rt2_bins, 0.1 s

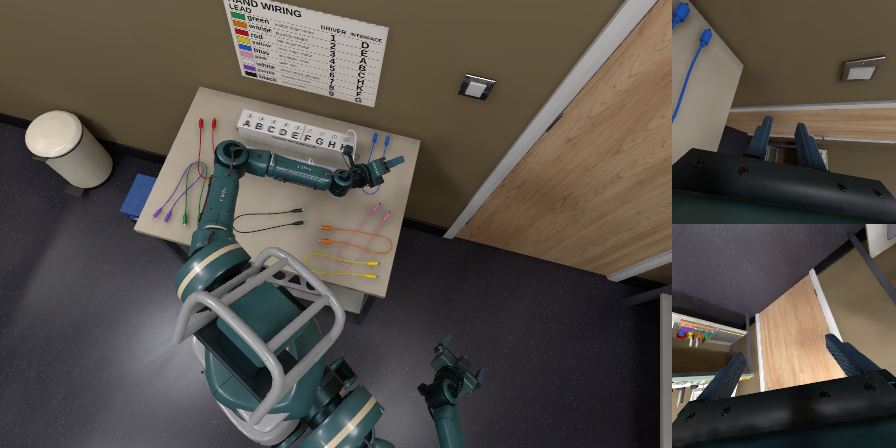R 410 -329 98, 71 0 -71, 0 100 0, 110. L 658 194 178, 94 -19 -30, 20 -42 89, 32. Base. Camera 63 -134 1344, 26 24 -93, 74 -68 3

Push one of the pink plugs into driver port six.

0 128 128 128 128 128 128 0 123 125 120 148 133 128 180 128 128 128
